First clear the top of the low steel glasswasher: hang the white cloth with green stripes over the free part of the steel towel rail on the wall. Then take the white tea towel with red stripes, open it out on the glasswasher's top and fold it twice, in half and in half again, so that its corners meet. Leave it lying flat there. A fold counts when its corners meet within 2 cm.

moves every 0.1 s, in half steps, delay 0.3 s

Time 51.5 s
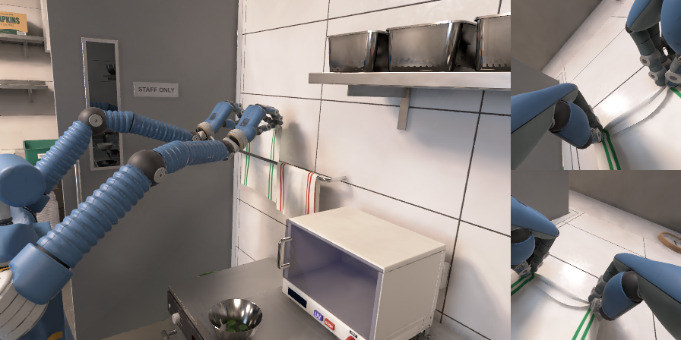C513 R520538650570517569512402512000t525565697i537580700m507581698r478580694e422558499 L490538697570517569488598488000t525438699i535417701m507420700r478419694e342537596

R429510451500504500500 L429508451
R424520444498504502500 L422520448498504502500
R422534444 L422532446
R426544447496504503500 L424544448
R431558452e493476475 L429556453
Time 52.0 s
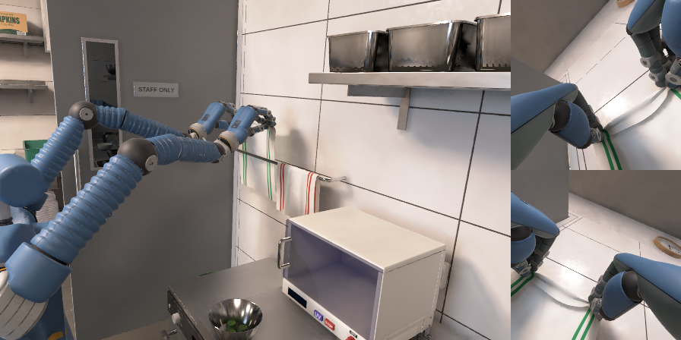C513 R509539643572515568511401510000t525565697i537580700m507581698r478580694e414544491 L479539689571516568489599489000t525438699i535417701m507420700r478419694e330529593

R438566457e515490475 L436566458
R445574460e521498484 L444574462
R450580465e512506498 L450582465
R458586472 L458588472
R467592478 L467594480
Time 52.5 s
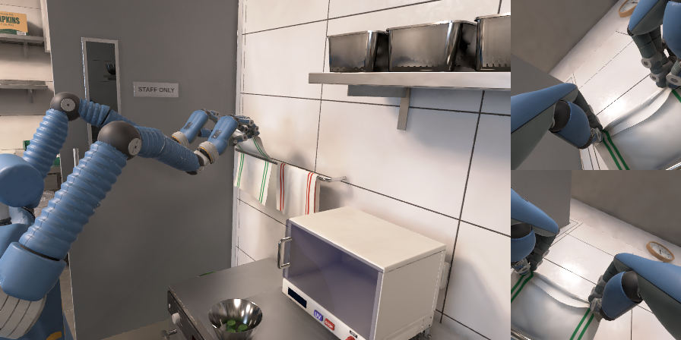C513 R492551631573516567512401511000t525565697i537580700m507581698r478580694e411536483 L462551678572517567488599489000t525438699i535417701m507420700r478419694e320523591

R481598485 L481600485
R492604491 L492604491
R504606497e548558537 L502604500e557550552
R511602504e568570535 L511602506
R522598510e567578538 L521600514
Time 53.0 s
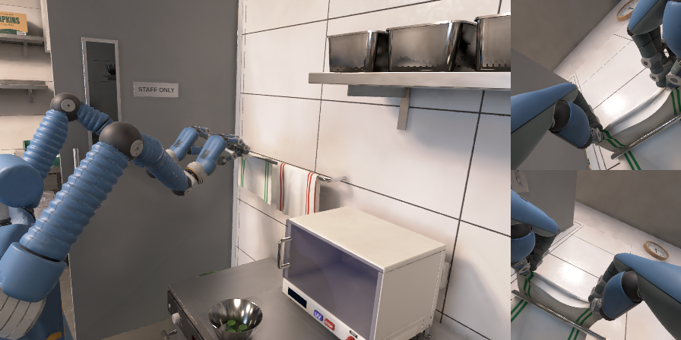C513 R484572626573516567512401511000t525565697i537580700m507581698r478580694e412539486 L454572673572517567488599488000t525438699i535417701m507420700r478419694e323527595

R532594518e552582545 L532594518
R544588524 L542588524
R551580531 L551578529
R555566532e560594533 L555566532
R555556532t505527489i499487495r500501500e562596524 L555556532t504466487i501521492m501508496r500499500
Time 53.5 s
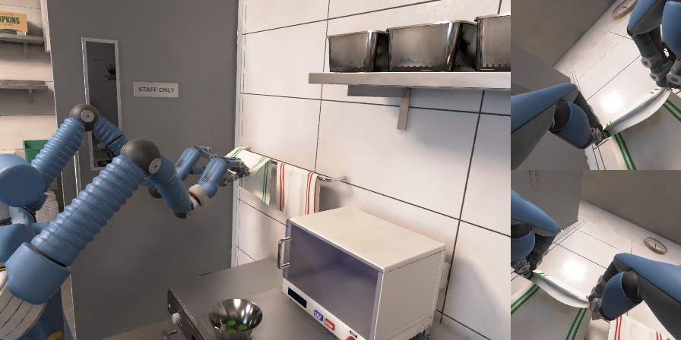C513 R488595629573517566512401512000t525565697i537580700m507582699r478580694e423554494 L459595676572517567487598488000t526438699i535416701m507420700r478419694e337539605

R550542525t503512495i499497498m501505500r499511501e551582518 L546542527t503482493i501507497m500496499r499489501
R538528517t502484501i500522502m500525502r499531502 L535528520t501512499i501481501m499475502r499470502
R520512508t502466502i502540501m500531502r500536502 L518512511t500532500i499463499m499456503r500465501
R506502501t502468503i501538500m500532501r501523499 L506502501500502500500t501535501i500464499m500466501r501478499
R497496495t500476500i500521498m500517499r501511498 L499496494t500526500i500479498m500482498r501488498
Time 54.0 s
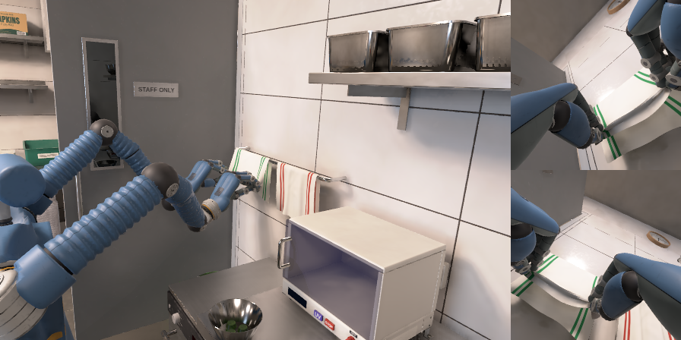C513 R501610637573517566513402512000t524564697i537580700m507585698r478588694e433570499 L471610684572518567487598488000t526437698i537415701m507417699r478412694e349552610

R491496487500502502500t499490499i499508498m500510499r500507498 L491494487t500510499i500493499r500492499
R481494475500504502500i499503499r500506499 L481492475500504500500
R470492463500508500500 L470492463500508500500
R460490451500510500500 L460490451500510500500
R457492449500512500500 L455492450500510502500
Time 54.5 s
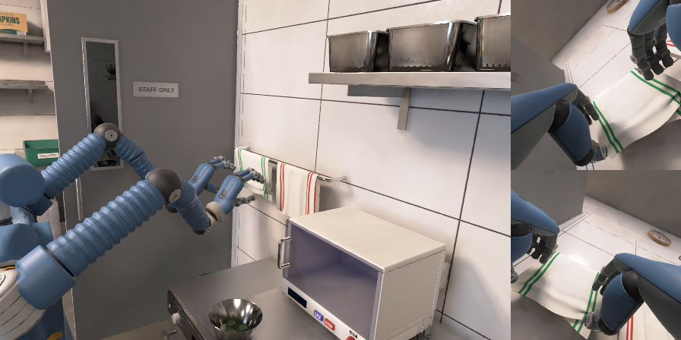C513 R502611637573517566513402511068t526528698i537621700m507622699r478621694e433570499 L472611684573517567487598488070t527473698i537377700m507377700r478378694e349553611

R465492456500510500500 L463492456500508500500
R475494468 L475494468500508500500
R488496482498504500500 L488496482
hold
R498496498500502500500
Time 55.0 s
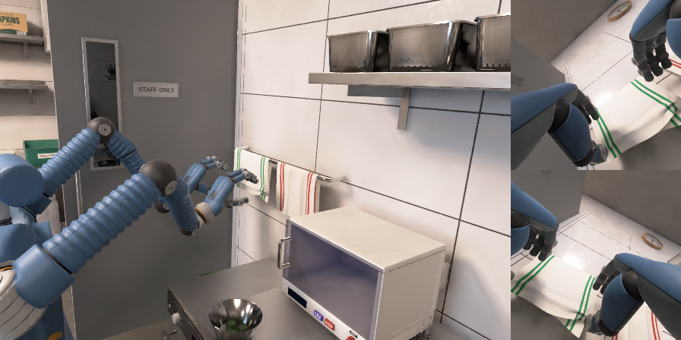C513 R493610627577517561513401510070t526527698i537622700m507623699r478623693e430564496 L463610674577517561486598489070t527473698i537377700m507377700r478377694e344547609

R498496498
hold
hold
hold
L501494494
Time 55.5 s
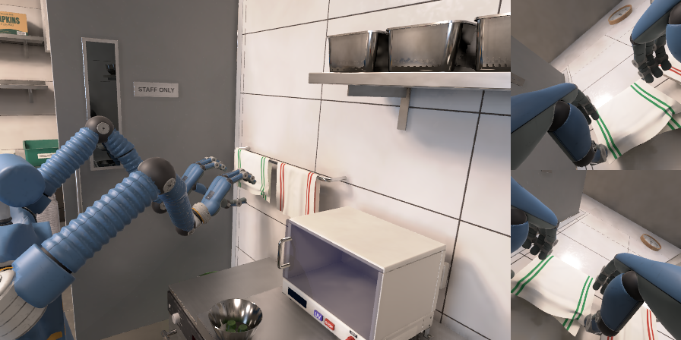C513 R493610626578517560514402510070t526527698i537623700m507623699r478623693e430563497 L463610673578517560486598489070t527473698i537377700m507377700r478377694e343547610

R501498494
L500494492
L499494494
hold
hold
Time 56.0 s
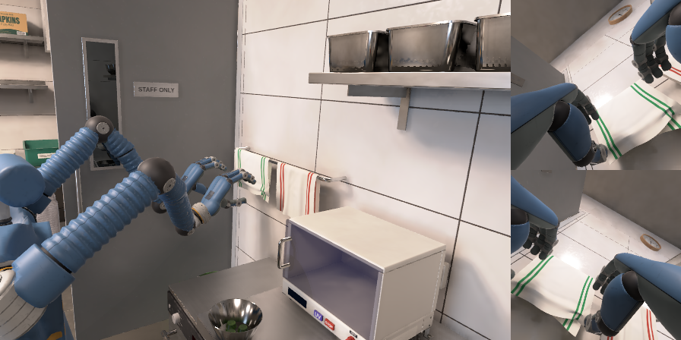C513 R493610626578517560514402510070t526527698i537623700m507623699r478623693e430563496 L463610672578517560486598489070t527473698i537377700m507377700r478377694e343546609

hold
hold
hold
R515484485 L511500484502504498500
R535472471500502500500 L524506467503508495500
R564452451500504500500 L542514445505514493500
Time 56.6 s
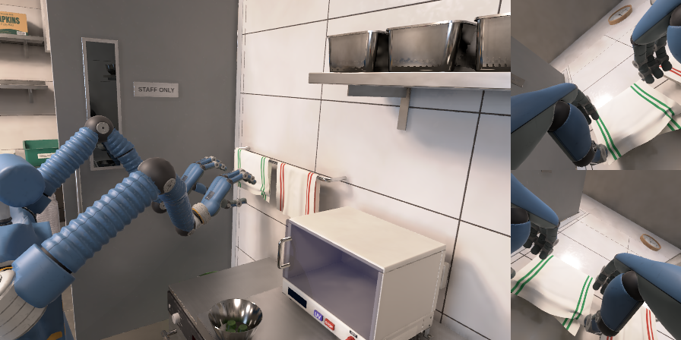C513 R493610626578517560514402510070t526527698i537623700m507623699r478623693e430563496 L463610672578517560486598489070t527473698i537377700m507377700r478377694e343546609

R581442437500504500500 L553518430506516491500
R592432431500504500500 L560520423506518489500
R594432428500504500500e534476436 L562522420506520489500
R592432429500506500500e533480438 L562522420506522489500
R590432429500506500500 L562522420506522489500
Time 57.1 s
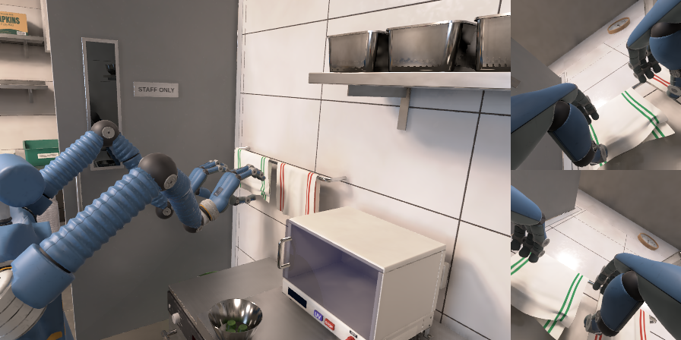C513 R507601616580517558514401510070t526527698i537623700m507623699r478623693e434556487 L473613660584511553491599494070t527473698i537377700m507377700r478377694e351553609

R590432431502506500500 L562520420506522487500
R590436431502506500500 L560520423506522489500
R580448441502506500500 L550518435506518491500
R567466456 L538512447505514493500
R545492479 L520506469503508495500
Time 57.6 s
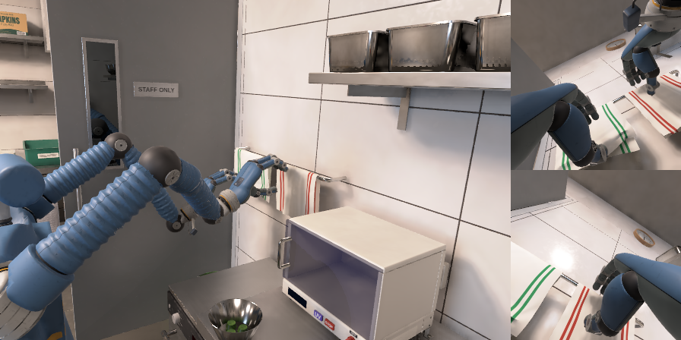C513 R528587600582517555514402510070t526527698i537623700m507623699r478624693e439550472 L487618642592501539500600499070t527473698i537377700m507377700r478377694e364565606

R526510497 L507500486
R513522506 L500496498500502500500
R505520507
R500514500
R495508495 L497496496
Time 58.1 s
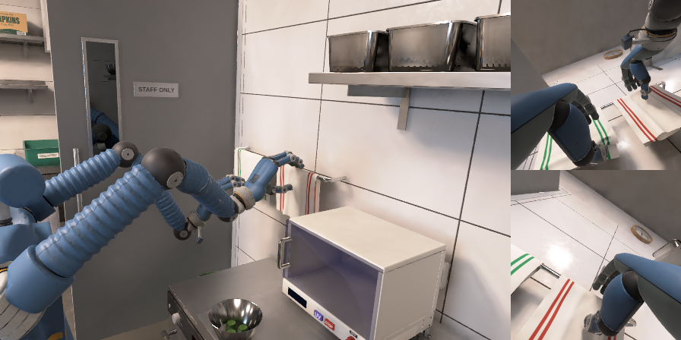C513 R539585596583518554515402510070t526527698i537623700m507623699r478624693e442551468 L493620635594496533503600501070t527473698i537377700m507377700r478377694e369570605

R490512492
R491514494
R493518495
R498522498m500498500
R500522500
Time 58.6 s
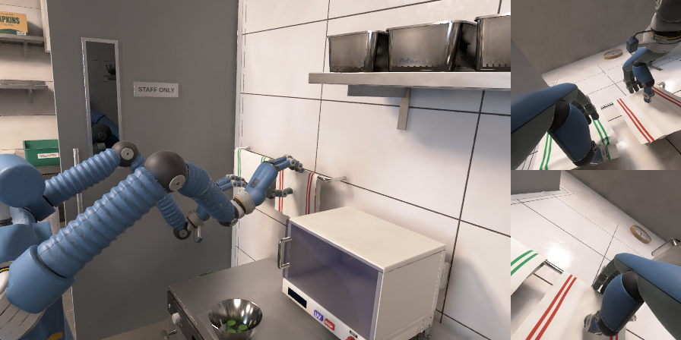C513 R538588595583517553514401509070t526527698i537623700m507624699r478624693e443553470 L493620635595497532503600501070t527473698i537377700m507377700r478377694e369570605

R502520500
R497520496
R490520492i500498500
R480524480500502500500m500501500 L503498493500502498500
R477536466503504495500 L506502487501504496500
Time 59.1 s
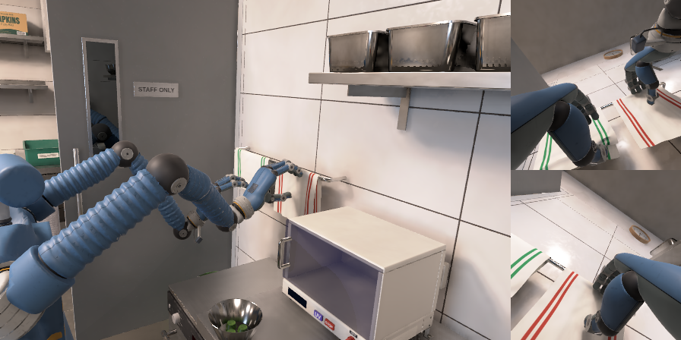C513 R538594595583517553514401509070t526527698i537623700m507622699r478624693e444555471 L493620635595497532503600501070t527473698i537377700m507377700r478377694e369570605

R488562451506508489500e533556520 L518516476503508493500
R504590438510512480500 L530530466502510491500
R517610429511514475500 L538540458502514489500
R520616425515514473500 L540540455502514489500
R517612423515514473500 L538538454504514489500
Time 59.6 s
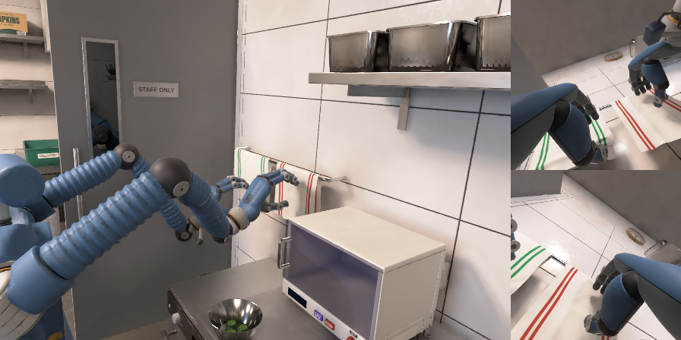C513 R535604587586510550509401506070t526527698i537622700m507623699r478624693e447560472 L496622632596493528506600502070t527473698i537377700m507377700r478377694e372575605

R514608426513516475500 L535534452504514489500
R512590436512514479500 L531530461502512489500
R509570453509512484500 L522522469500510492500
R505538473 L511510484
R500514488501504496500
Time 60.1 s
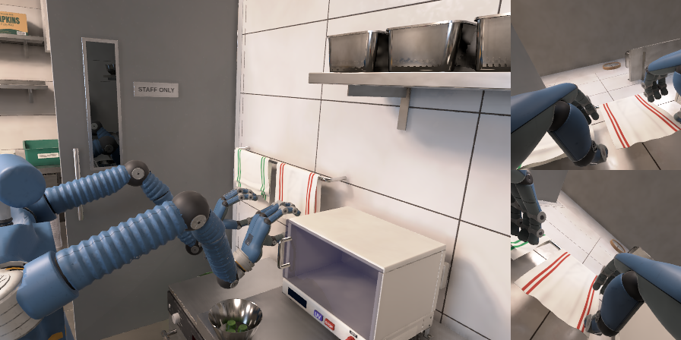C513 R539628570590488541488401495070t526527698i537622700m507623699r478624693e457586480 L506631621597484517516599503070t527473698i537377700m507377700r478377694e381592602

hold
hold
hold
hold
hold
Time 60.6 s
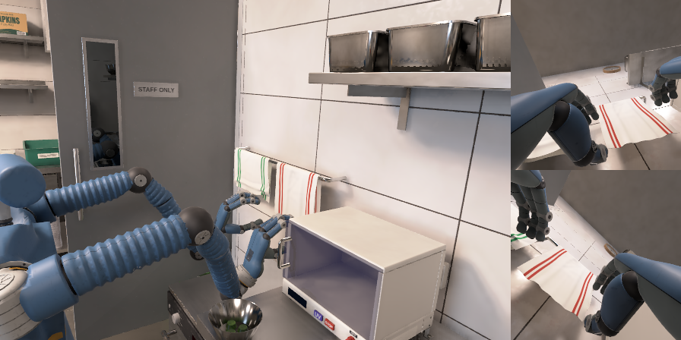C513 R540633566591482538484402493070t526527698i537622700m507623699r478624693e459593482 L507633619597482515518598503070t527473698i537377700m507377700r478377694e383595601

L496498501
R498496500 L496498503
hold
hold
R498496500
hold
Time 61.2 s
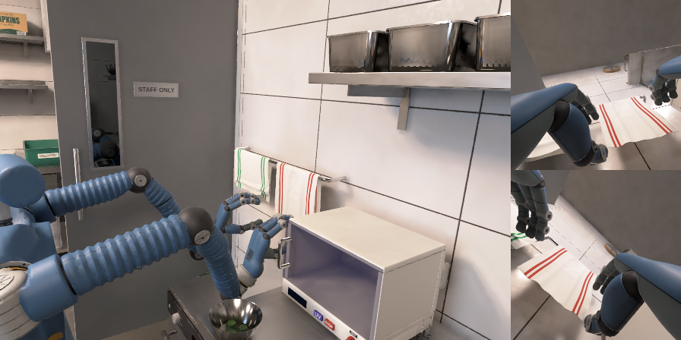C513 R540633567591483538484401494070t526527698i537622700m507623699r478624693e459593482 L507633620597483515517598503070t527473698i537377700m507377700r478377694e383596602

hold
R505496505503502495500 L512494498501502496500
R516496511505502493500 L528494496502504491500
R531496522506502487500 L554494495503508485500
R540496529507502484500 L568494495503510483500
R543494532507502484500 L571492500501510484500
R545494530506502487500 L562490506500506488500
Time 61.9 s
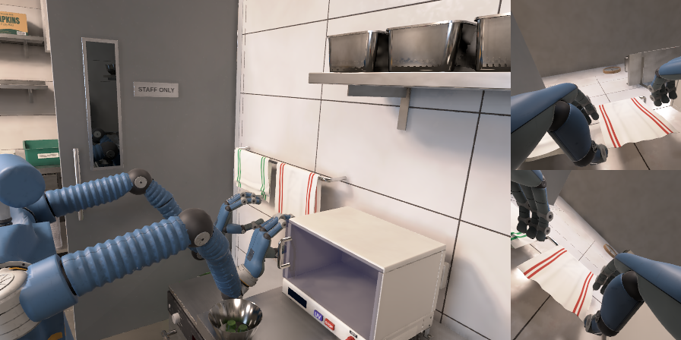C513 R543633568591480537481402492070t526527698i537622700m507623699r478624693e459598484 L511632619597479513520598503070t527473698i537377700m507377700r478377694e385602601

R540490527 L550490515500502492500
R538488525 L538486519
R528478517 L524478518
R516470511t500504500i500496500m500496500r500496500 L513470512t500495500i500504500m500505500r500504500
R505468503t500505500i500495500m500495500r500495500 L503468504t500494500r500505500
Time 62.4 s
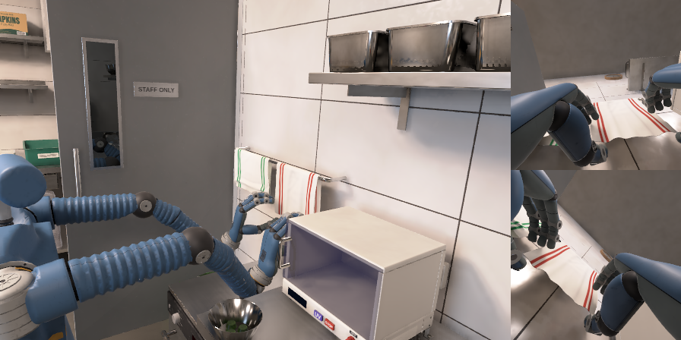C513 R553631576588468534471405488070t526527698i537622700m507623699r478624693e458614489 L527631621595469506531595503070t527473698i537377700m507377700r478377694e389626596

R500474500t500505500i500495500m500495500r500495500 L498474498i500505500m500505500r500505500
Rt500504500i500495500m500495500r500495500 Lt500496500i500504500m500505500r500505500
Rt500504500i500495500m500495500r500495500 L496494499i500504500m500505500r500505500
R498502498i500495500m500495500r500495500 L496500499t499497500i500504500m500505500r500505500
Rt500504500i500495500m500495500r500495500 L494502499t499497500i500504500m500505500r500505500
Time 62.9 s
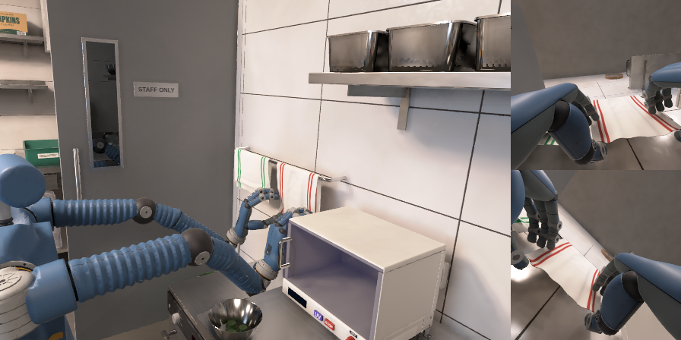C513 R557627578589469535471405488060t526532698i537617700m507618699r478618693e458612489 L530626623595469507531595503059t527468698i537382699m507382700r478382694e389625596

R495502497t500504500i500495500m500495500r500495500 L493502497t500497500i500504500m500505500r500505500
R496500499t500504500i500495500m500495500r500496500 Lt500496500i500504500m500505500r500505500
R496502499t500504500i500495500m500495500r500496500 L496500499t500496500i500504500m500505500r500505500
Rt500504500i500495500m500495500r500496500 L495500497t500496500i500504500m500505500r500505500
R498500498t500505500i500495500m500495500r500496500 L493502497t500496500i500504500m500505500r500505500
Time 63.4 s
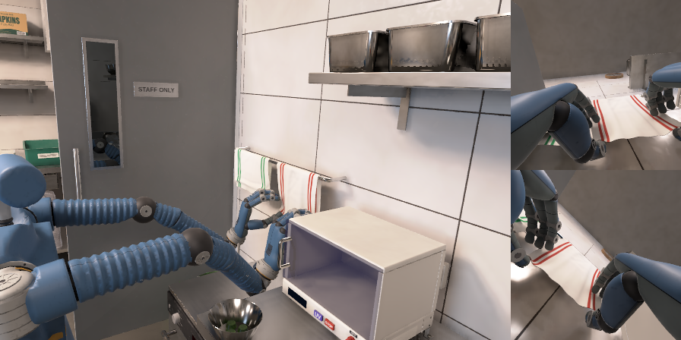C513 R557627578589469535471405488046t526537698i537609700m507610699r478610693e458612489 L530627623595469507531595503048t526463698i537388699m507391700r478390694e389626596

R498500498t500505500i500495500m500495500r500496500 L493500497t500496500i500504500m500505500r500505500
R498502498t500505500i500495500m500495500r500496500 L494500499t500496500i500504500m500505500r500505500
Rt500505500i500495500m500495500r500496500 L496500499t500496500i500504500m500506500r500505500
R495502497t500505500i500495500m500495500r500496500 L493502497t500496500i500504500m500506500r500505500
R493502497t500505500i500495500m500495500r500496500 L491502496t500496500i500504500m500506500r500505500
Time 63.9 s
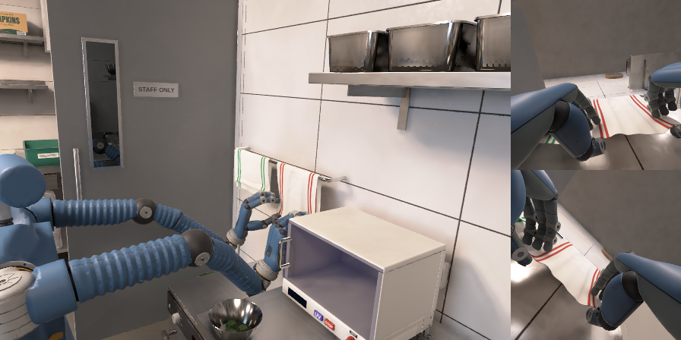C513 R557629578589469535471405488031t527544698i537601700m507602699r478604693e458614489 L530628623595469507531595503034t527457698i537395699m507399700r478399694e389627596

R491504496t500505500i500495500m500495500r500496500 L489502494t500495500i500504500m500506500r500505500
R491504496t499505500i500495500m500495500r500496500 L491502494t500495500i500504500m500506500r500505500
R493504495t499505500i500494500m500495500r500496500 L491502494t500495500i500504500m500506500r500506500
R493504495t500505500i500494500m500495500r500496500 L491502496t499495500i500505500m500506500r500506500
R493504495t500505500i500494500m500495500r500496500 L489504496t499495500i500505500m500506499r500506500
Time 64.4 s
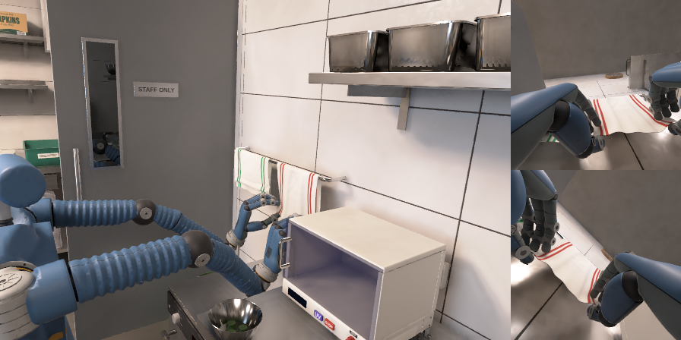C513 R556630577589469535471405488015t527552698i537593700m507593700r478597693e458614489 L529630623595469507531595503020t527451698i537401700m507409700r478407694e389627596

R491504496t500505500i500494500m500495500r500496500 L489504496t500495500i500505500m500506499r500506500
R491504496t500505500i500494500m500495500r500496500 L489504494t500495500i500505500m500505500r500506500
R491504496t500505500i500495499m500495500r500495500 L491504494t500495500i500505500
R493504495t500506500m500495500r500495500 Lt500495500i500505500
Rt500505499r500495500 L493500495t500495500i500505500
